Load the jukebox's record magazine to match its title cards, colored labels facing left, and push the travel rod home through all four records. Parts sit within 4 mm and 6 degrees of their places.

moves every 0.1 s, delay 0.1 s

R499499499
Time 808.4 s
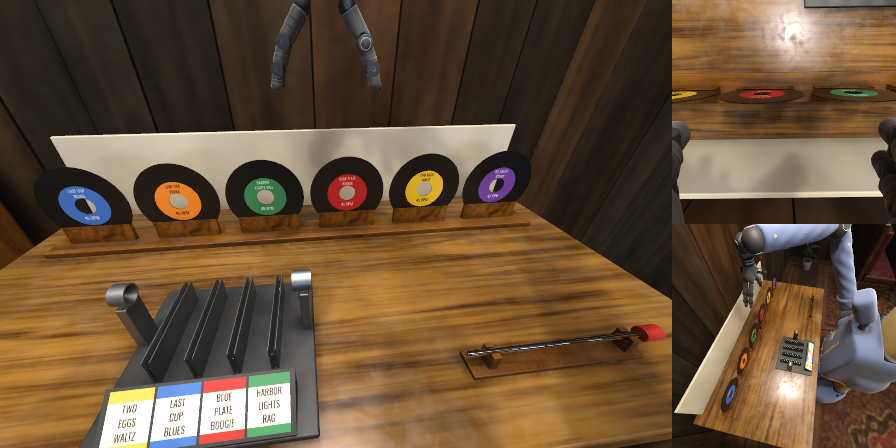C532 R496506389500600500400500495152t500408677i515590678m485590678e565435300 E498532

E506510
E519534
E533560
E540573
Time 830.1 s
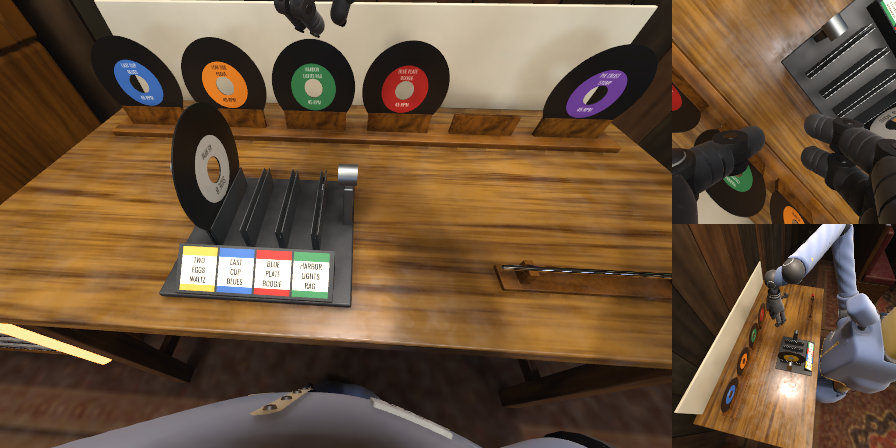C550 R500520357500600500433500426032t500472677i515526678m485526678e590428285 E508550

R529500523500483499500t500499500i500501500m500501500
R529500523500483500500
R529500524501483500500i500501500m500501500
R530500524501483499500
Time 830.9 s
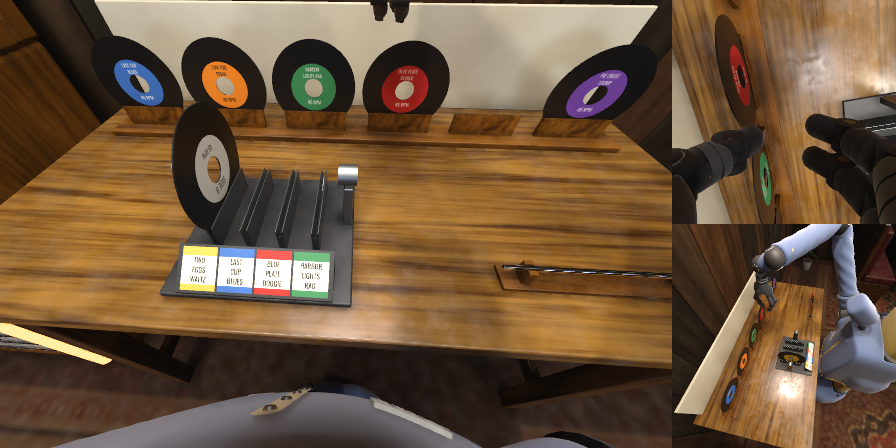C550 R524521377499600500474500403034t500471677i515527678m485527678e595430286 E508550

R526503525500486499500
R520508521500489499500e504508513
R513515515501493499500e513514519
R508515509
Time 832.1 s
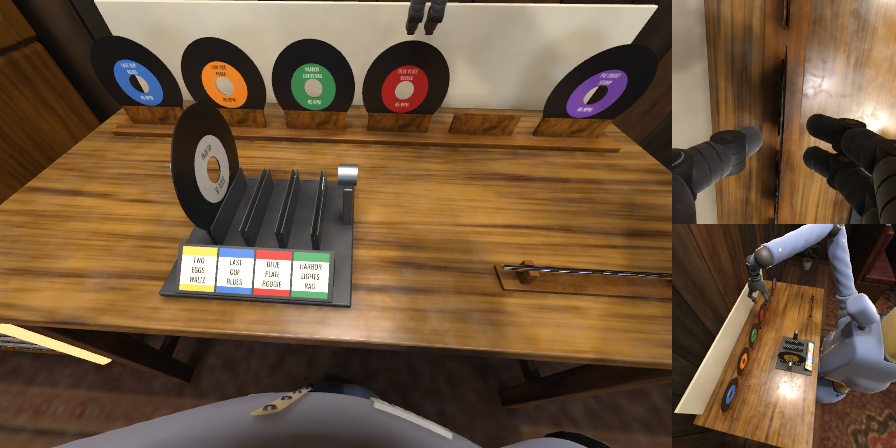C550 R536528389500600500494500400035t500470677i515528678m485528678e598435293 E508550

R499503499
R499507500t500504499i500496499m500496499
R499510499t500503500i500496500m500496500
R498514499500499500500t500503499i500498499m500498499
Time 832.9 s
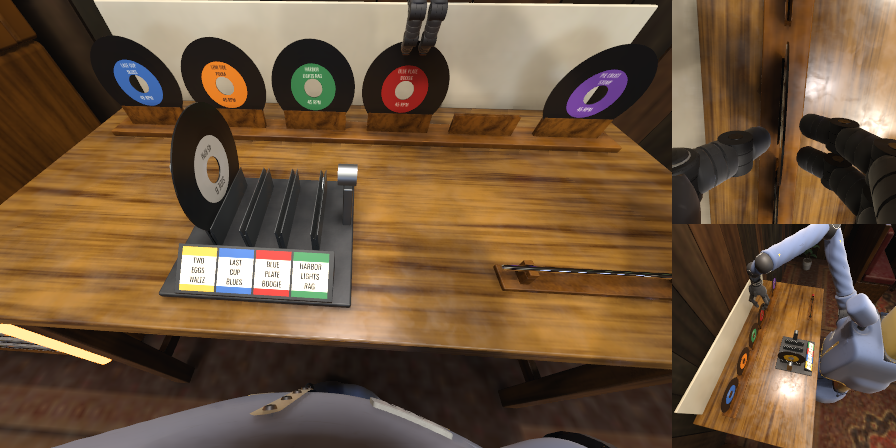C550 R536537389500600500495500400023t500477676i515522677m485522678e602439297 E508550

R500505499t500503500i500498500m500498500
R500502499t500499500i500501500m500501500
Rt500499500i500501500m500501500
hold
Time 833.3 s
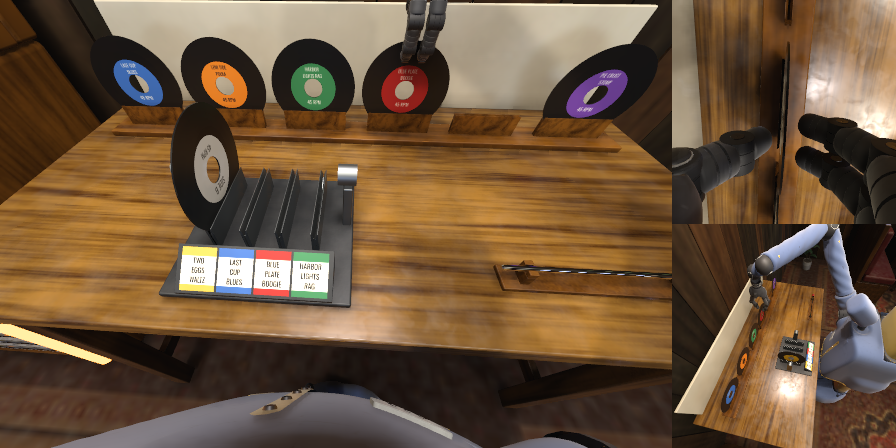C550 R536539389500600500495500400022t500477676i515522678m485522678e604440298 E508550

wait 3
Rt500504500i500496500m500496500
hold
Ri500496500m500496500
Rt500504500i500496500m500496500
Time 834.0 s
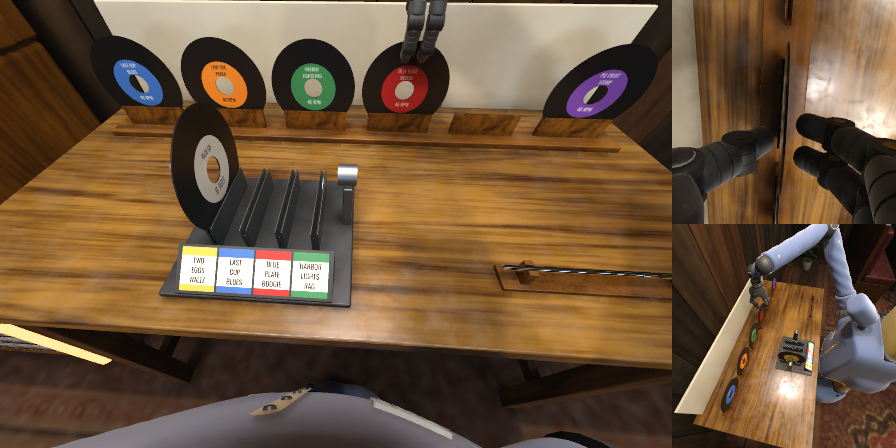C550 R536539389500600500495500400015t500481676i515518678m485518678e604440298 E508550

Ri500496500m500496500
Rt500504500i500496500m500496500
Rt500504500i500496500m500496500
Ri500496500m500496500
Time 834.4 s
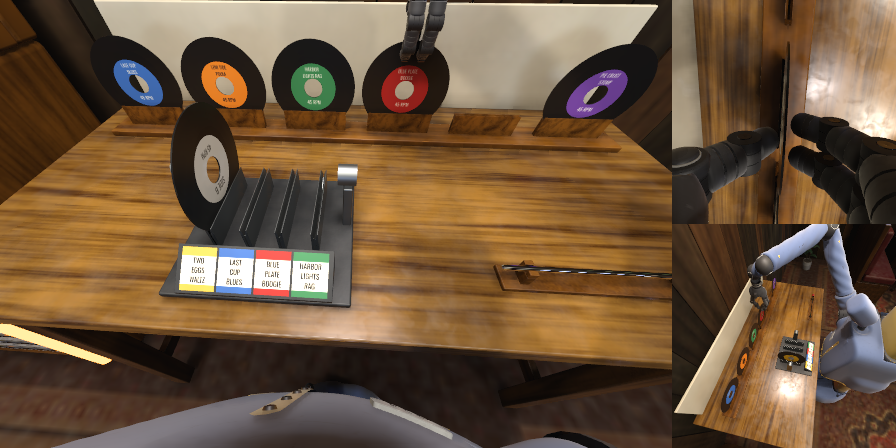C550 R536539389500600500495500400006t500485676i515514678m485514678e604440298 E508550

Rt500504500i500496500m500496500
Ri500495500m500495500
Rt500504500i500495500m500495500
Rt500501499i500499499m500499499
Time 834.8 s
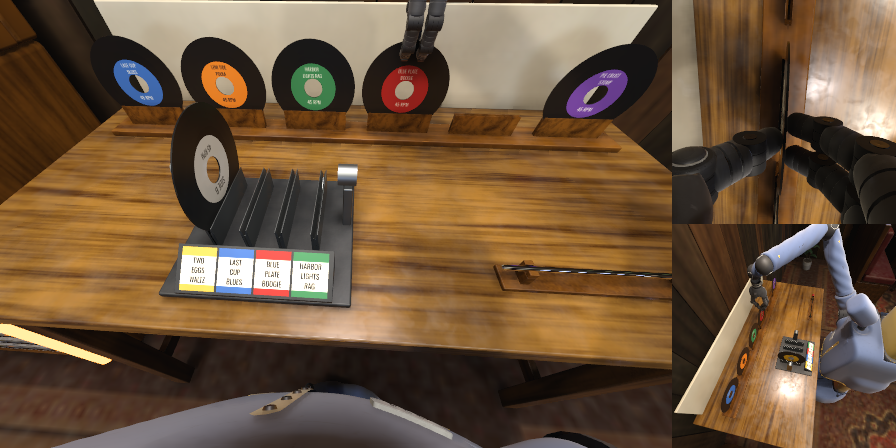C550 R536539389500600500495500400000t500488677i515510678m485509678e604440298 E508550

Rt500507496i500496497m500496497
Rt500512494i500492496m500492496
Rt500513494i500490496m500491496
Ri500491496m500491496
Ri500491496
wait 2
R498496499
R498493499
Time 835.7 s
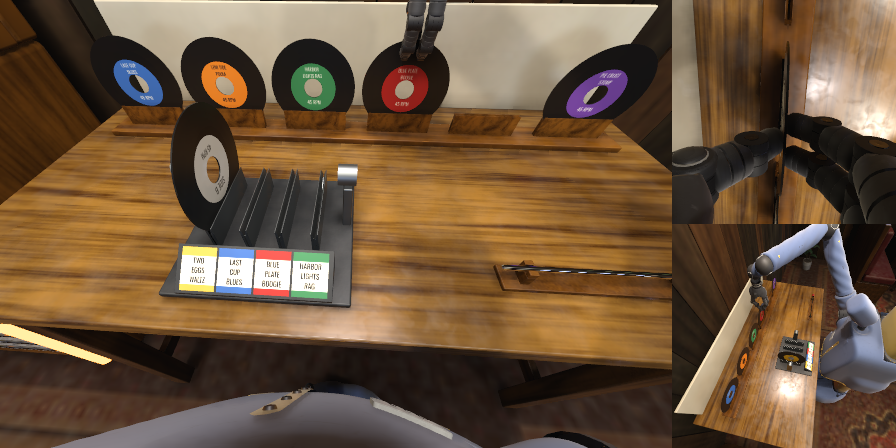C550 R536539389500600500495500400000t500490675i515509677m485509677e603440298 E508550

R499489499
R500487499
R499484499
R499482499
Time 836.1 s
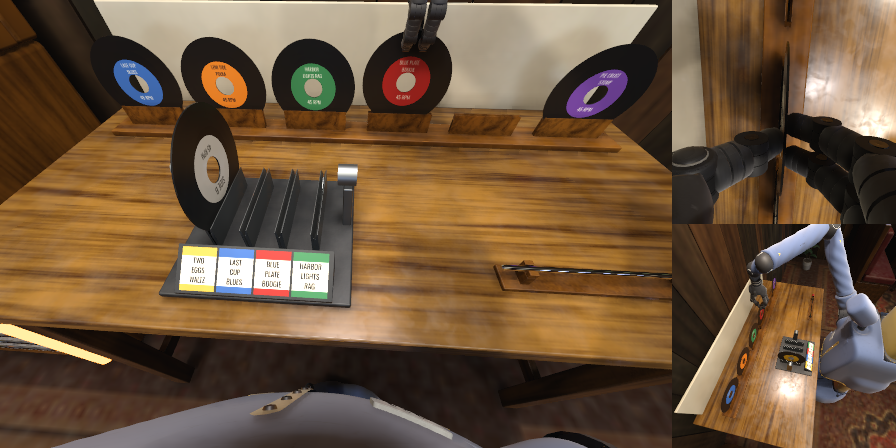C550 R536535389500600500495500400000t500490675i515509677m485509677e602438297 E508550

R498480500500500500500
R499480499
R499482499
R498485499e491494494
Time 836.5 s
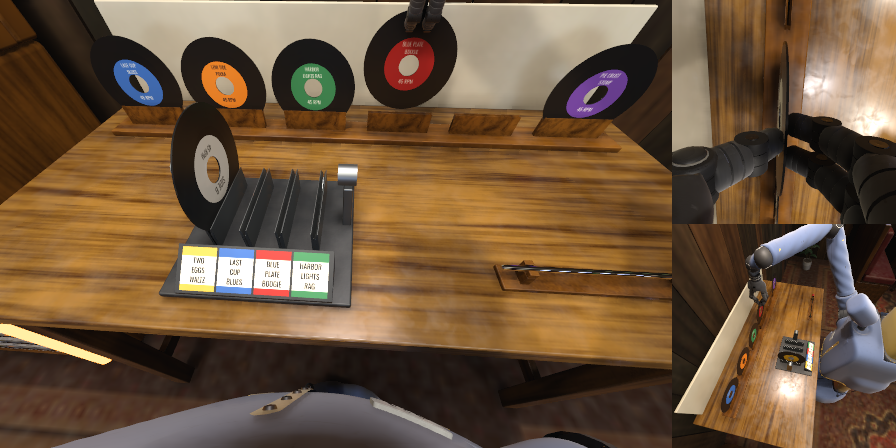C550 R536527389500600500494500400000t500490675i515509677m485509677e599435293 E508550

R498489499
R499492499
hold
hold
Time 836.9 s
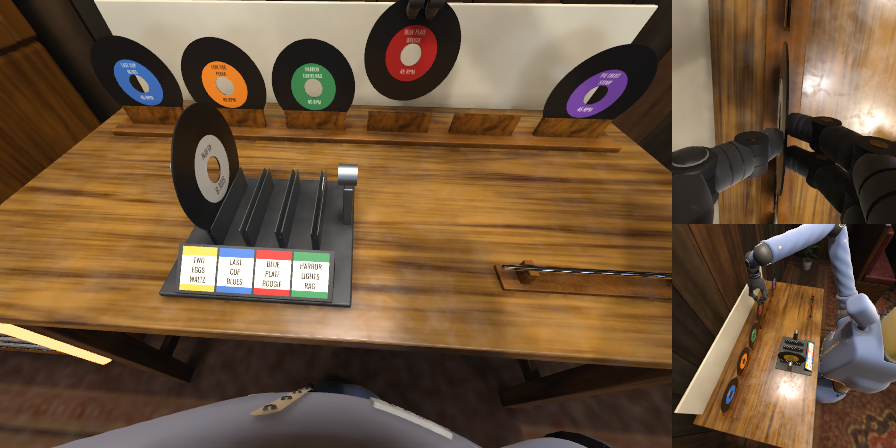C550 R536524389500600500495500400000t500490675i515509677m485509677e597434292 E508550

hold
R497497495499501500500
R495494490499502500500
R492491484498504500500
R490489478497506500500
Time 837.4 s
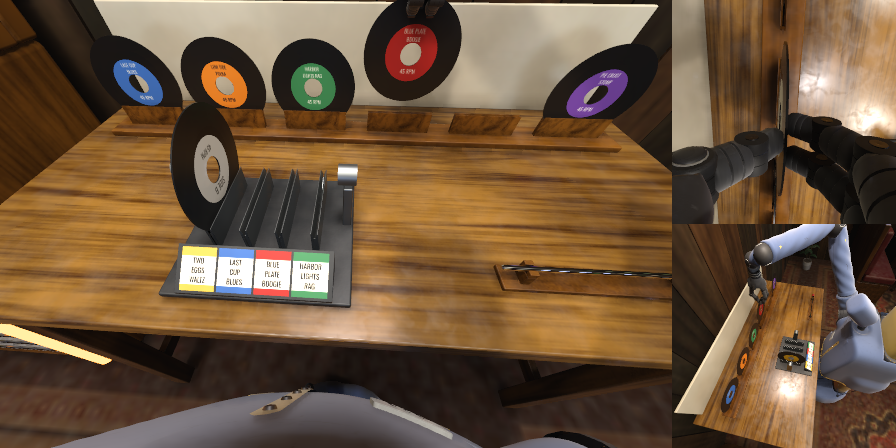C550 R535522386500600499493499400000t500490675i515509677m485509677e597433290 E508550

R486487472497509500500
R483485468497511500500
R481486466498514500500
R479488468498516500500e503495486
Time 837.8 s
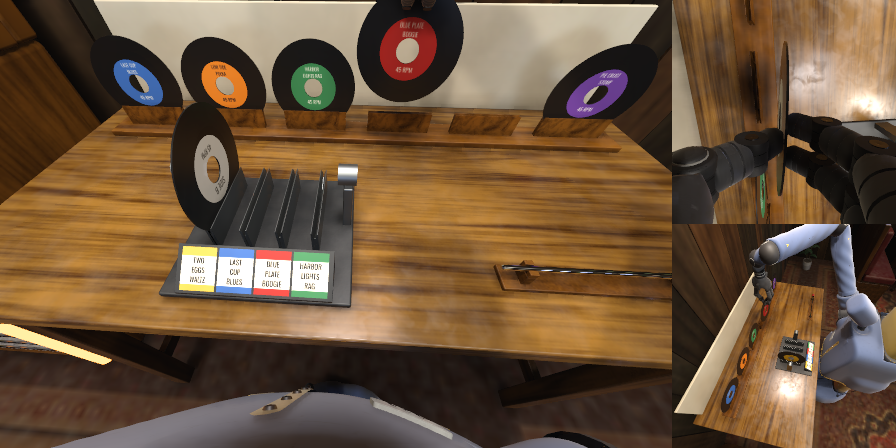C550 R530517375499600495479495402000t500490675i515509677m485509677e598431286 E508550

R478490471499517500500e499492484
R476490474499518500500
R475490477499518501500
R477493479499518501500e505503502
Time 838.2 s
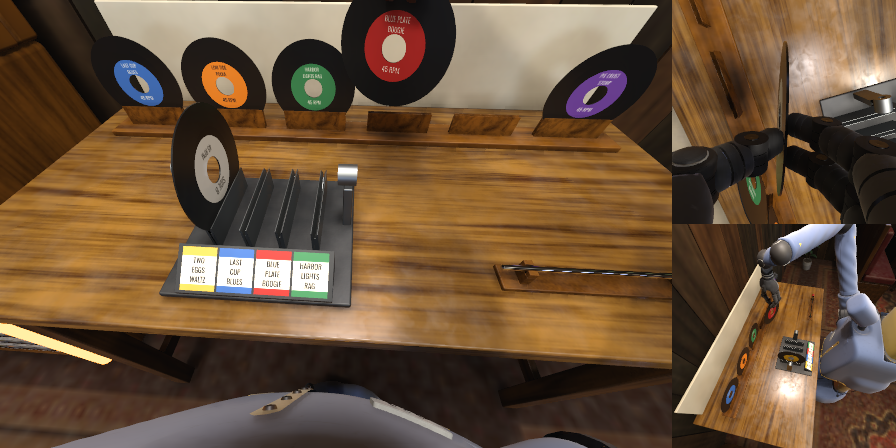C550 R521513363498600495455495411000t500490675i515509677m485509677e599429282 E508550

R477494480500517500500
R477493480500517500500e500499497
R477494481500518501500e499497495
R477495481499518501500
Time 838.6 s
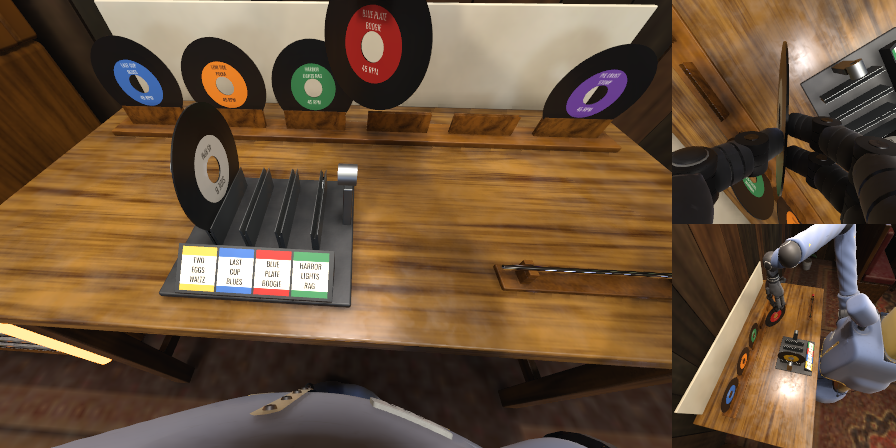C550 R512511355497600496434495425000t500490675i515509677m485509677e598428280 E508550

R477496481499517501500
R477497482500517501500
R478498481500517500500
R478498479500518500500e501504507
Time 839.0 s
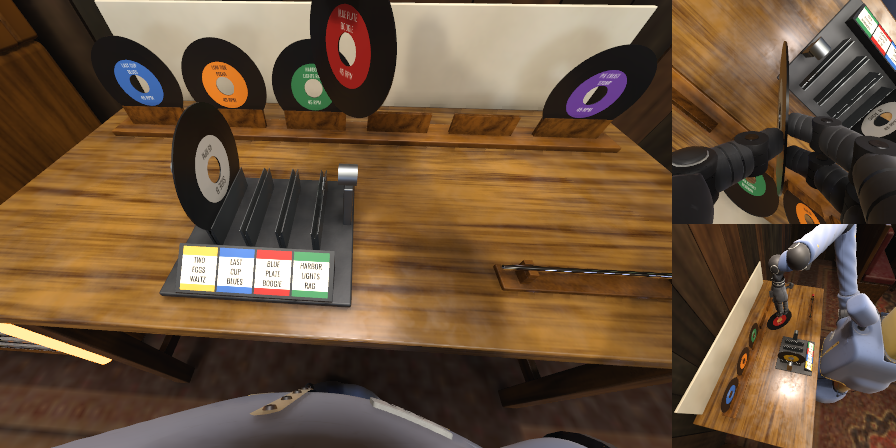C550 R502510348495600497417495444000t500490675i515509677m485509677e598430283 E508550

R478499478499518500500
R479500477499518501500
R479501477500517501500
R479502477500517500500
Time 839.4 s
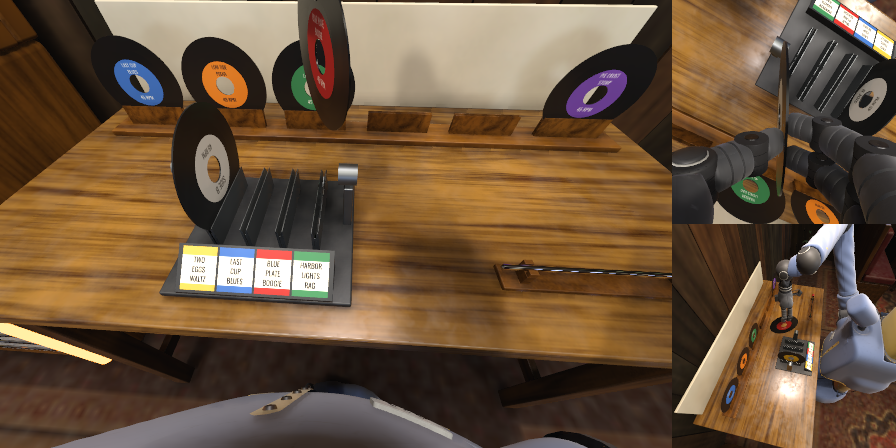C550 R494510339495600498406494468000t500490675i515509677m485509677e598431286 E508550

R479504476499517500500e498504510
R479506476499517500500
R481510476500517501500
R483517476500515501500
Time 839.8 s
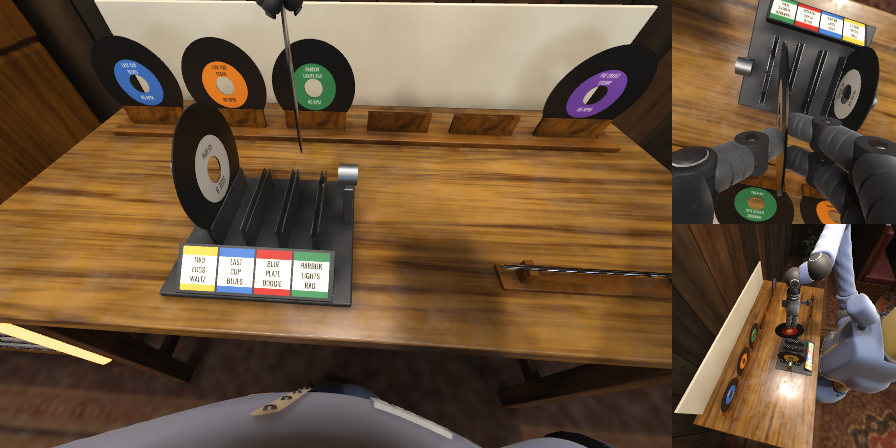C550 R486512329495600500400495492000t500490675i515509677m485509677e596433291 E508550

R488522481499510501500
R493524488499506500500e504512518
R497520494
R498513496
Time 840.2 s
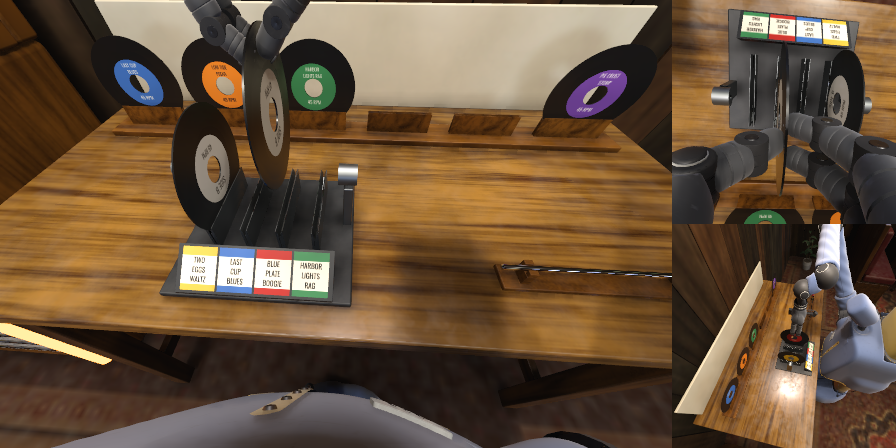C550 R482521323495600501400495505000t500490675i515509677m485509677e597436296 E508550

R499505497
hold
hold
hold
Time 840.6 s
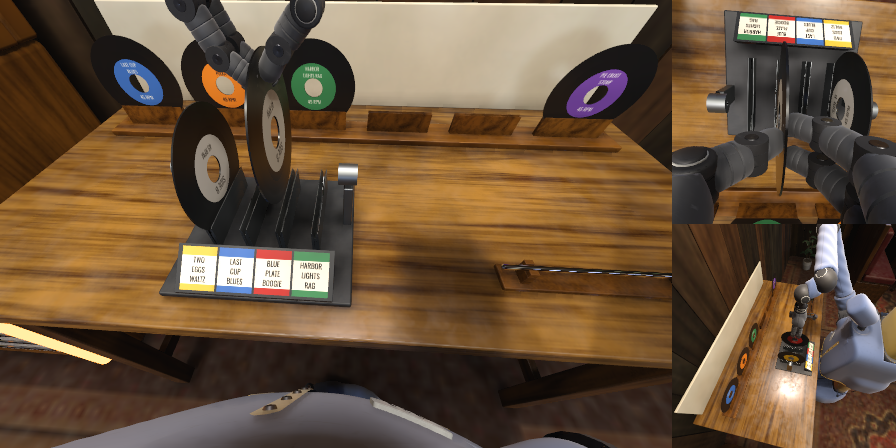C550 R482524322494600500400494506000t500490675i515509677m485509677e597438299 E508550

R499501500
R499503500500500501500
R500505500
R500506500
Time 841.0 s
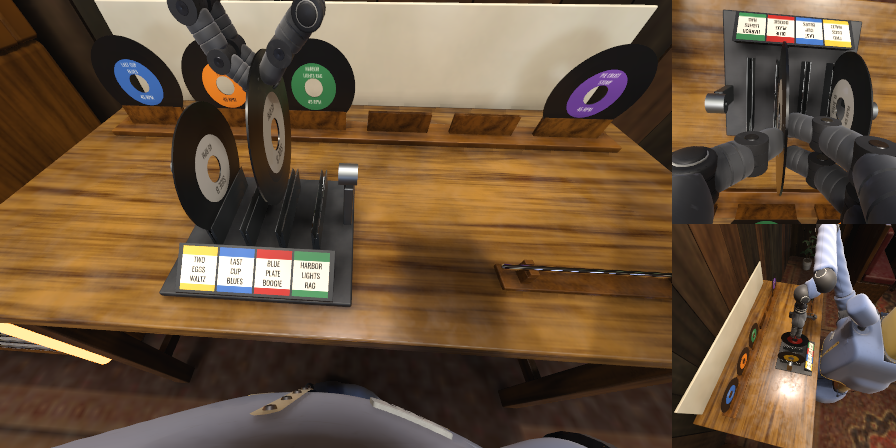C550 R482525322494600500400494506000t500490675i515509677m485509677e598438300 E508550

R499509499
R499510499
R499511499
R499511499e504504505
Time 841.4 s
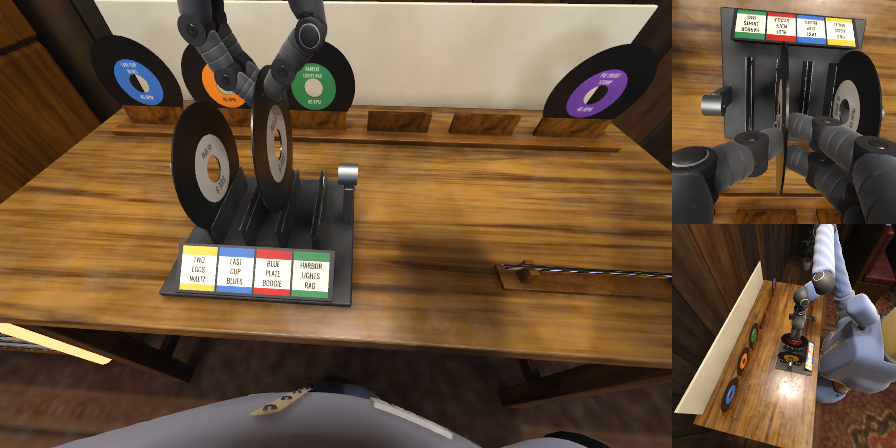C550 R482529322494600500400494506000t500490675i515509677m485509677e599440302 E508550

R499512499
R499511499
R499511499
R499510499
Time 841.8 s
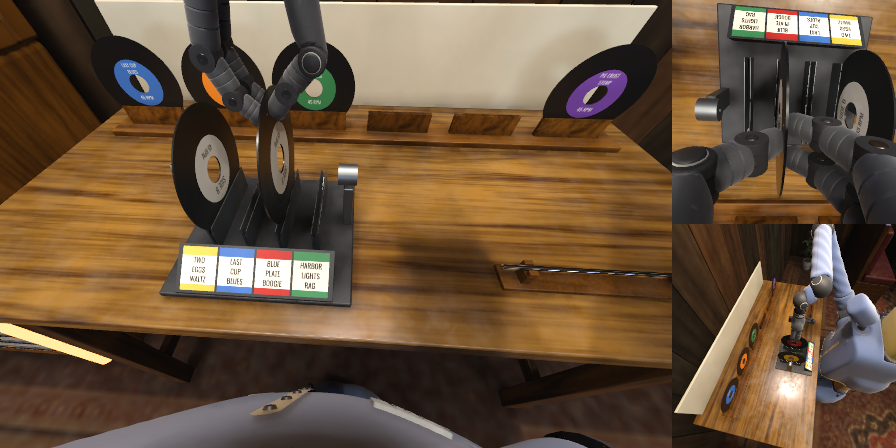C550 R482535322494600500400494506000t500490675i515509677m485509677e599443305 E508550

R499509499
R499508499
R499506499
R499503499
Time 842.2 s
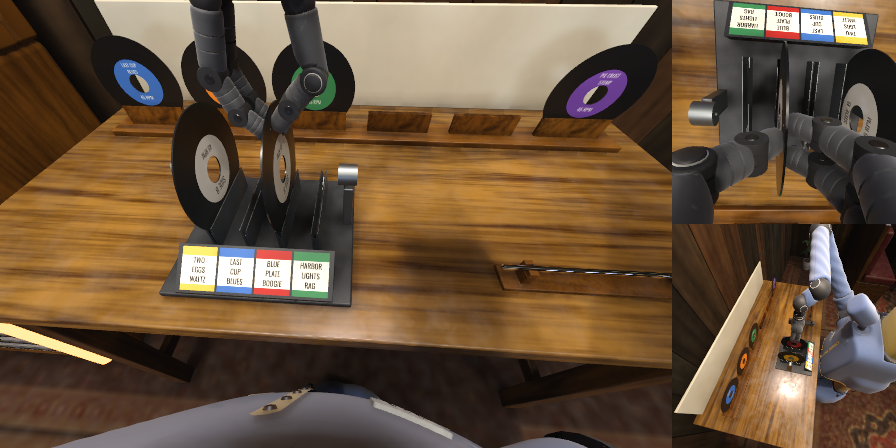C550 R482539322494600500400494506000t500490675i515509677m485509677e599444307 E508550

R499501499
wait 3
Rt500506498i500495498m500495498
Rt500501500i500499500m500499500
Rt500499500i500502500m500502500
Rt500497500i500503500m500503500
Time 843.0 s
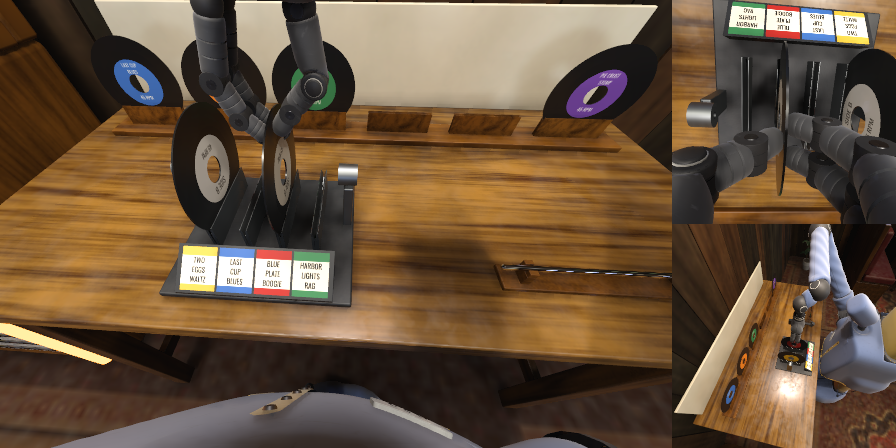C550 R482539322493600500400493506000t500489676i515510678m485511678e599445308 E508550

Rt500496499i500504499m500504499
Rt500494500i500506500m500506500
Rt500495501
Rt500496501i500504501m500504501
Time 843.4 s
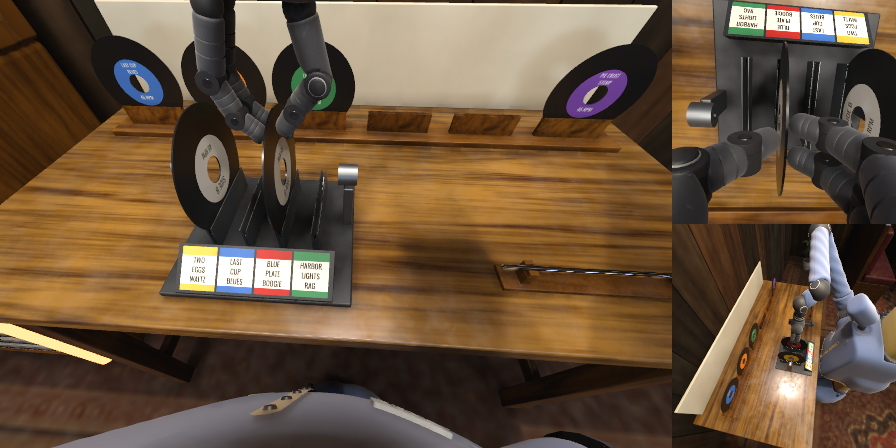C550 R482539322493600500400493506011t500483676i515516677m485516677e599445308 E508550

hold
hold
R498494499t500499500i500501500
R498489499m500501500
R499481499
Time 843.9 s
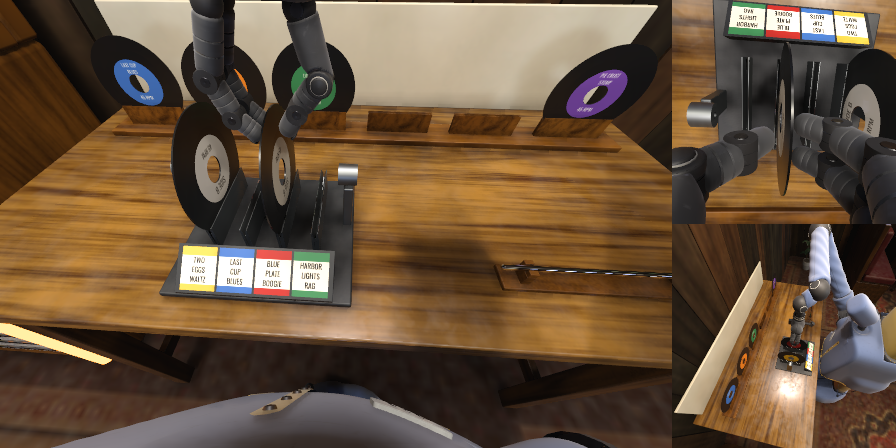C550 R482538322493600500400493506015t500481676i515518678m485518678e599444307 E508550

R500474501t500499500i500501500m500502500e502490484
R500470506501496500500m500501500
R499471512501492499500t500497500i500503500m500502500
R500479519501487498500i500502500
